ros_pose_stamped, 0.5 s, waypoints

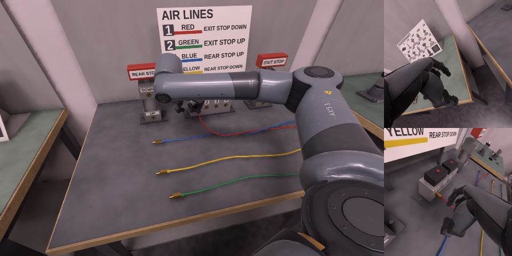R 610 -279 98, 20 13 -97, -8 -99 -15, 16, tips 17 24 107, 26 69 109, 6 44 75, -13 40 67. L 439 373 163, 0 0 -100, -100 -1 0, 38, tips 17 -9 123, 27 -84 125, 6 -44 75, -13 -40 67. Base. Head -28 42. Camera 124 -39 494, 66 -35 -67, -47 -88 0
right_pose: {position: {x: 0.6104, y: -0.2787, z: 0.0978}, orientation: {x: -0.992, y: 0.049, z: -0.099, w: 0.069}}
right_gripper: {position: 0.0164}
right_thumb: {thumb_x: 0.0172, thumb_y: 0.0236, thumb_z: 0.1075}
right_index: {index_x: 0.0260, index_y: 0.0693, index_z: 0.1087}
right_middle: {middle_x: 0.0056, middle_y: 0.0437, middle_z: 0.0748}
right_ring: {ring_x: -0.0131, ring_y: 0.0403, ring_z: 0.0666}
left_pose: {position: {x: 0.4390, y: 0.3733, z: 0.1633}, orientation: {x: -0.709, y: 0.705, z: 0.001, w: 0.001}}
left_gripper: {position: 0.0382}
left_thumb: {thumb_x: 0.0166, thumb_y: -0.0092, thumb_z: 0.1234}
left_index: {index_x: 0.0269, index_y: -0.0838, index_z: 0.1249}
left_middle: {middle_x: 0.0056, middle_y: -0.0440, middle_z: 0.0746}
left_ring: {ring_x: -0.0131, ring_y: -0.0405, ring_z: 0.0666}
base: {forward: 0.0000, left: 0.0000, turn_left: 0.000}
head: {pan: -0.489, tilt: 0.732}

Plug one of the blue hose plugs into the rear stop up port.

right_pose: {position: {x: 0.5951, y: -0.2066, z: 0.0869}, orientation: {x: -0.964, y: -0.235, z: -0.108, w: 0.061}}
right_gripper: {position: 0.0170}
right_thumb: {thumb_x: 0.0172, thumb_y: 0.0234, thumb_z: 0.1075}
right_index: {index_x: 0.0264, index_y: 0.0693, index_z: 0.1087}
right_middle: {middle_x: 0.0056, middle_y: 0.0443, middle_z: 0.0742}
right_ring: {ring_x: -0.0133, ring_y: 0.0404, ring_z: 0.0661}
left_pose: {position: {x: 0.4391, y: 0.3732, z: 0.1632}, orientation: {x: -0.709, y: 0.705, z: 0.001, w: 0.001}}
left_gripper: {position: 0.0383}
left_thumb: {thumb_x: 0.0168, thumb_y: -0.0091, thumb_z: 0.1234}
left_index: {index_x: 0.0273, index_y: -0.0839, index_z: 0.1249}
left_ring: {ring_x: -0.0135, ring_y: -0.0404, ring_z: 0.0662}
head: {pan: -0.487, tilt: 0.733}
